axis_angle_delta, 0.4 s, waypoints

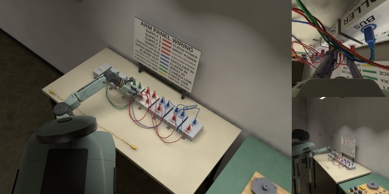R 778 -334 90, -3 -76 -64, 100 -4 0, 15. Base. Camera -584 -232 1586, 66 -7 -74, -5 -100 6

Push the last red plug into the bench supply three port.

position: 0.0 0.0 -1.5; rotation: 0.66 -0.06 0.75 0.1; gripper: 0.0
base: 0.0 0.0 0.0
